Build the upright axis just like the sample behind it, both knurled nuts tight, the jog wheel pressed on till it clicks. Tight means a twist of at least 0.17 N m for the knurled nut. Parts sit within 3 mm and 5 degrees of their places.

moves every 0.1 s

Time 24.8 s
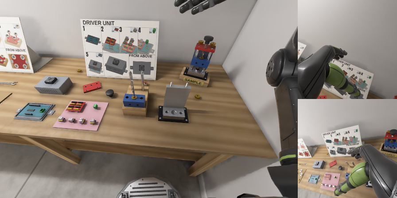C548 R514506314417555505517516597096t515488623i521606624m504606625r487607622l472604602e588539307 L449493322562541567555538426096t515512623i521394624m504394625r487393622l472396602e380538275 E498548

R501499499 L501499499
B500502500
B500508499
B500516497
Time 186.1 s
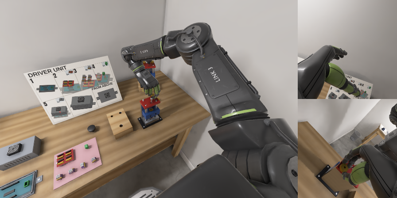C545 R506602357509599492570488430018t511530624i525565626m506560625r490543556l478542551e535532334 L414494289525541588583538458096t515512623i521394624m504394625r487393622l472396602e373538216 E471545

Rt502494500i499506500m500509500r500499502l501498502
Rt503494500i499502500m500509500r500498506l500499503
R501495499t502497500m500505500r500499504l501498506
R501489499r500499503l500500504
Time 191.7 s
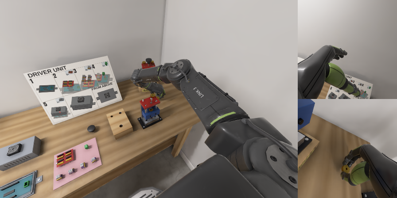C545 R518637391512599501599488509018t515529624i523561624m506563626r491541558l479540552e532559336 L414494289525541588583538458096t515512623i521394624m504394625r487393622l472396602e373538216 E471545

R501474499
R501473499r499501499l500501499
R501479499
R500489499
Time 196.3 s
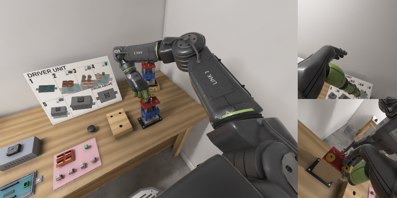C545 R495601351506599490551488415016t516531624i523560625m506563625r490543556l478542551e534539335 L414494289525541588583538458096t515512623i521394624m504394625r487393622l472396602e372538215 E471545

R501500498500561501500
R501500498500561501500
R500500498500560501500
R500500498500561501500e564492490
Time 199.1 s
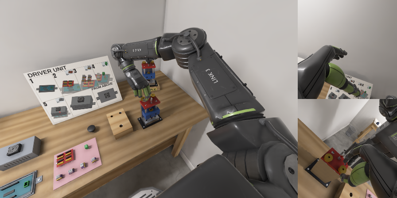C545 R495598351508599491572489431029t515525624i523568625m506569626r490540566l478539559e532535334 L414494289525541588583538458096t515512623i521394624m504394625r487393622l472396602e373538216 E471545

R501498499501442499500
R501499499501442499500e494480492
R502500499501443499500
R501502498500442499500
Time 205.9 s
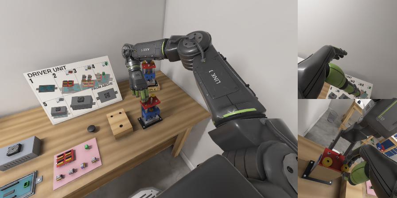C545 R495602351502599488520488403016t515531624i524562625m506562625r490541557l478541551e537537335 L414494288525541588583538458096t515512623i521394624m504394625r487393622l472396602e373538215 E471545

R503498498500560501500m499488495r500502499
R503499497500560501500e566501498
R503499497500560501500
R502499497500561501500e571501484
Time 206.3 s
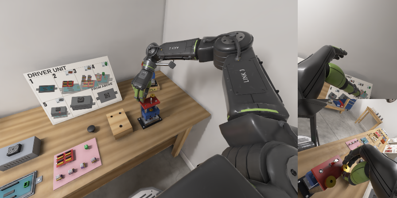C545 R495602351493599490437488424016t514532624i524562625m505562625r490543556l478541551e563537334 L414494289525541588583538458096t515512623i521394624m504394625r487393622l472396602e372539215 E471545

R501499497501559501500t504521492i498489496m500491496
R501499497501555501500t501507498i499496499m500497499
R500499497501550501500t500499500i500501500m500501500
R500497498501529501500t500496500i500503500m500503500
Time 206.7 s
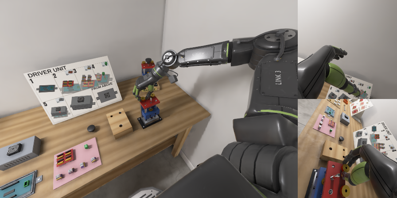C545 R494601351488599498401488489019t513530624i524563625m505564625r490543556l478541551e584533325 L414494289525541588583538458096t515512623i521394624m504394625r487393622l472396602e372539216 E471545

R500495498501491501500t501495500i500505500m500504500
R499493500501462500500t501494500i500506500m500505500r500498503l500500503
R499492500500448500500t501496500i500504500m501503500r500497504l500499503
R499492500500444501500i500501500r500499505l501498506
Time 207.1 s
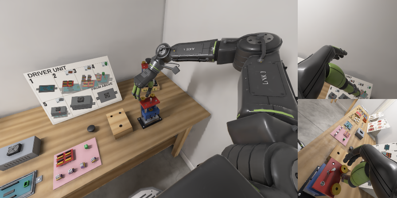C545 R495599351491599493422488439030t514524624i524569625m506569625r490541559l478541554e577536329 L413494289525541588583538458096t515512623i521394624m504394625r487393622l472396602e372539216 E471545

R499494499500442501500t501500501r500499503
R499497498500441500500l500500503
R499499497500441499500t500501500r500500502l500500502
R499499498500442499500r500500502l500500502e435502503
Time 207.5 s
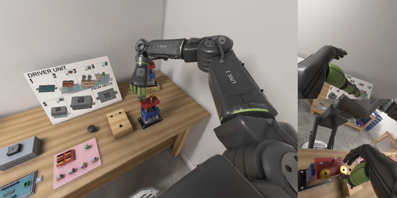C545 R495598351498599488494487401029t515525624i524569625m506569625r490540563l478540558e552540336 L414494289525541588583538458096t515512623i521394624m504394625r487393622l472396602e372538216 E471545

R499499498501441499500r500500502
R499499498501441499500r500500502e451489492
R500499498501441499500r500500502e458480489
R500498499501441499500r500500502
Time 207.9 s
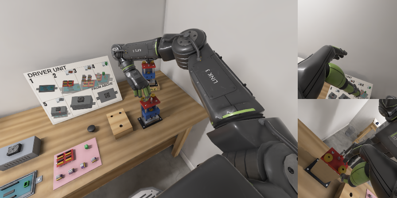C545 R495599351508599491571488431029t515525624i524569625m506569625r490540565l479540559e532535334 L414494289525541588583538458096t515512623i521394624m504394625r487393622l472396602e373538216 E471545

R501498499501442499500e484481491
R501499499501441499500
R502501500501442500500
R501502499501442500500e511480495
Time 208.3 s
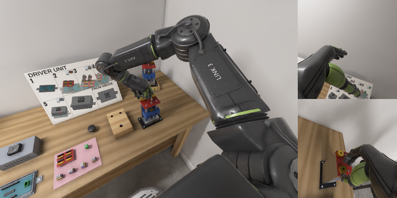C545 R495599351512599501599488509029t515525624i524569625m506569625r490540566l479540559e530528332 L414494289525541588583538458096t515512623i521394624m504394625r487393622l472396602e373538216 E471545

R502503499501443500500
R502504498501445500500t500504500i500495500m500495500
R502505498500458500500
R501505499500472500500t500504500i500494500m500495500
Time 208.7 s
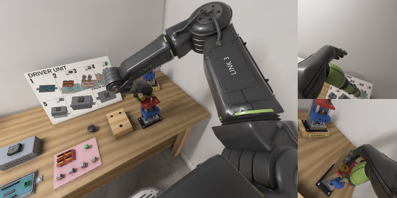C545 R494601351508599509568488572022t515528624i524565626m506565625r490540566l479540559e539521331 L414494289526541588583538458096t515512623i521394624m504394625r487393622l472396602e372538216 E471545

R501502500500487500500t500504500i500494500m500495500
Rt501500500i500499500m500499500
Rt501511497i499495498m500495498r500500499l500500499
Rt502522492i498490496m499490495r500500497l500500497
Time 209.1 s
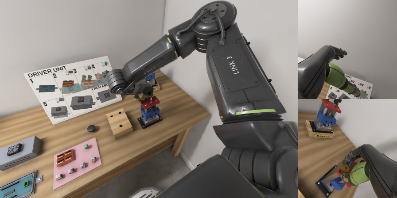C545 R494602351507599509563488577018t515530624i524563625m506563625r490540565l478540559e541521331 L414494289525541588583538458096t515512623i521394624m504394625r487393622l472396602e372539216 E471545

R501500499500504500500t503528489i497486495m499486494l501500497
R501499500500525500500r500500497
R501499501500548500500t502527490i497485495m500486494r500500497l501501498e470512501
R501499501500558500500m500487494l500500498
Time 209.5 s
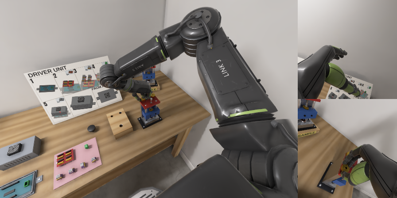C545 R494602351511599505591488540016t515531624i523562625m506562625r490540561l479540555e534524331 L414494289525541588583538458096t515512623i521394624m504394625r487393622l472396602e373539216 E471545

R501499500500559500500r500500497l500500498
R502499500500560500500r500500497l500500498
R503499500500560501500
R503499499500560501500r500501498l500501498
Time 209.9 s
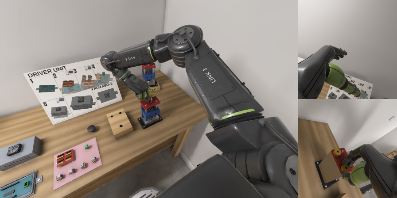C545 R495602351510599495588488454016t514531624i523562625m506562625r490540559l479540553e529533333 L414494289525541588583538458096t515512623i521394624m504394625r487393622l472396602e373538216 E471545

R503499499500559500500e509516506
R503499499500559500500
R503499498500560501500r499501499l500501499
R503499498500560501500e544501505
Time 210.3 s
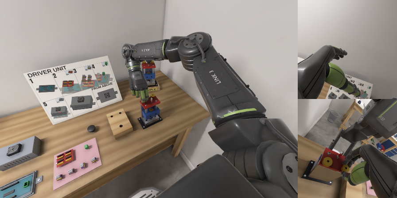C545 R495602351502599488520488403016t514531624i523561625m506562625r490541557l478542551e538538335 L414494289525541588583538458096t515512623i521394624m504394625r487393622l472396602e373538216 E471545

R503499498500560501500
R502499498500560501500t504528489r500501499e564501498
R502499497500561501500
R502499497500560501500e570503485
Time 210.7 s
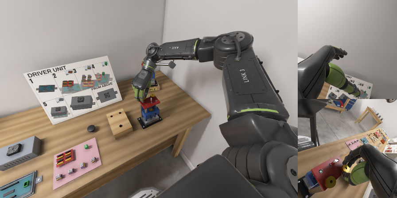C545 R495602351493599491437488424016t513531624i523561625m506562625r490542556l478542551e563537334 L414494289525541588583538458096t515512623i521394624m504394625r487393622l472396602e372538216 E471545

R501499497501559500500t504521493i499490497m500490496
R501499497501555501500t502507498i500496499m500496499
R501499498501550501500t500499500i500501500m500501500
R500498498501529501500t500497500i499503500m500503500
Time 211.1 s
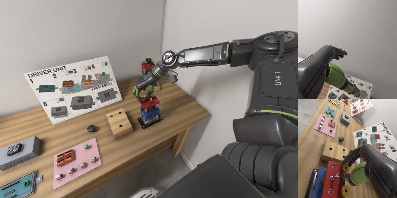C545 R494602351488599498401488488019t513530624i524563626m506564626r490542556l478542551e585534325 L414494289525541588583538458096t515512623i521394624m504394625r487393622l472396602e372539216 E471545

R500495498501492501500t500495500i499505500m500504499
R500493500501463500500t502494500i499506499m500505499r500500503l501498502
R499493501500449500500t502496501i500504500r500499504l500499503
R499493500500443501500t501499500m500502500r500498507l501498506
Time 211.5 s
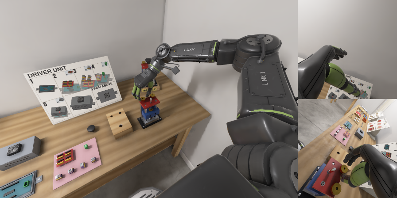C545 R494599351491599493421488440030t515524624i523569625m506569625r490541560l478540554e577537329 L413494289525541588583538458096t515512623i521394624m504394625r487393622l472396602e372539216 E471545

R499494498500441501500e438505520
R499496497500441500500t500501500r500499505l500500503e432502515
R498498497500441499500r500500502l500500502
R499499498501441499500r500500502l500500502
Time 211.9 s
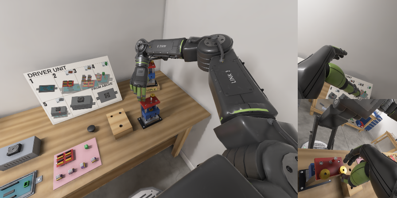C545 R495598351498599488495488401030t515525624i523569626m506569625r490540565l479540558e552539336 L414494289525541588583538458096t515512623i521394624m504394625r487393622l472396602e372538216 E471545

R499500499501441499500
R499500499501442499500e450491493
R500499499501441499500e457479489
R501498499501441499500
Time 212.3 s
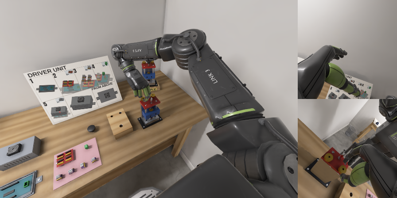C545 R495599351507599491571488431030t515525624i523569626m506569625r490540566l479539559e532536334 L414494289525541588583538458096t515512623i521394624m504394625r487393622l472396602e373538216 E471545

R501498498501442499500e485481491
R501499499501441499500
R502500500501442499500
R501502499501442500500e510479495
